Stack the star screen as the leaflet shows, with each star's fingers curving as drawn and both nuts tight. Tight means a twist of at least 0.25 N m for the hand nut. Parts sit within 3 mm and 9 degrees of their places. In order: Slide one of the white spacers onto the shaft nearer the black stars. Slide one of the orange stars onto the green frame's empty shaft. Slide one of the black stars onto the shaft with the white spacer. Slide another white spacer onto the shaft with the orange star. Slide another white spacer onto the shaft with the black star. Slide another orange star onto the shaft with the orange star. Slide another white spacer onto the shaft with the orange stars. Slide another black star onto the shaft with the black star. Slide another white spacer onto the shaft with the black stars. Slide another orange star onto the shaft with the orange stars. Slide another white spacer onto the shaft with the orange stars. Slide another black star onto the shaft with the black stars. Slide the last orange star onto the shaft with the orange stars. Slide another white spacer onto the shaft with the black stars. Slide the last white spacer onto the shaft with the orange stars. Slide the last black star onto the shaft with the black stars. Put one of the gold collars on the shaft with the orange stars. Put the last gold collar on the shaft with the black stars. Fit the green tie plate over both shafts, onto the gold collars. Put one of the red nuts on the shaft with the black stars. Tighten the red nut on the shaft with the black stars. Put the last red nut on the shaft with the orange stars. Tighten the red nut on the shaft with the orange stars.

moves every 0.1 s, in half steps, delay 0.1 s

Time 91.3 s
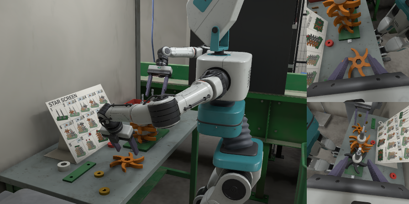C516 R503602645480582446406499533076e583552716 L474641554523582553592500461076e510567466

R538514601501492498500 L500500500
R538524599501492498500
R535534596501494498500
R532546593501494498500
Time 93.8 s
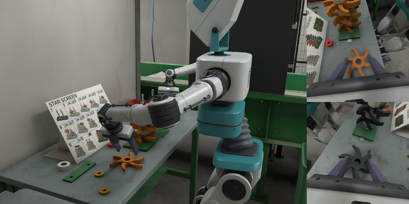C516 R520644692488582444402500520076e598566718 L474641554523582553592500461076e510567466

R500500500501500498460
R500500500500500500460
R500500500
hold
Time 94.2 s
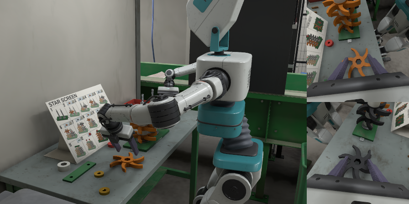C516 R520644692489582444402500520076e598566718 L474641554523582553592500461076e510567466

R500500500500500500460
R499502502500500500490
R500502500500500500490
R501486496500500500490
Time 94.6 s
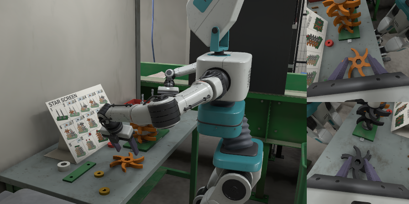C516 R520644692489582444402500520049e598566718 L474641554523582553592500461076e510567466

R505460491500502500490
R506432483e527476501
R507414475500504500500
R504408465500506500500
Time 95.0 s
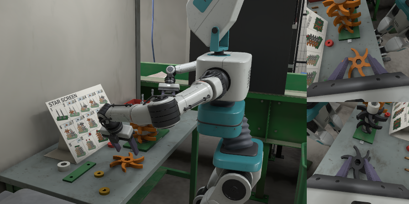C516 R521636690488582444402500521049e601563718 L474641554523582553592500461076e510567466

R504410459498506499500
R502410454498504499500
R499412451498504499500
R496414447498506499500
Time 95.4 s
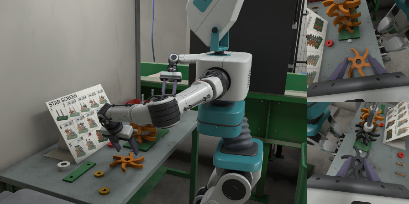C516 R522616681486582445403500525049e606559717 L474641554523582553592500461076e510567466

R493418444497506501500
R490420441499506502500e485476499
R488422438500506500500
R483426434498506499500
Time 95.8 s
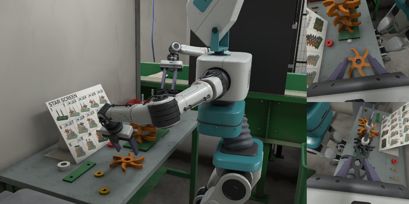C516 R520597669483582446405500530049e605555717 L474641554523582553592500461076e510567466

R478432430498504499500
R473438428497504501500
R465446426499506502500
R453464423499506502500e433464486
